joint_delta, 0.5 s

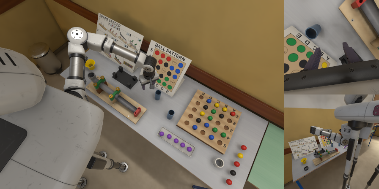R joints -31 106 102 119 81 72 50, 620 -188 910, 0 0 -100, -71 71 0, 58. Torso joints 667. Base. Camera 143 -344 1770, 42 18 -89, 37 -93 -1

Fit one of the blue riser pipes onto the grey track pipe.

R499500500501500500500500 B513436500
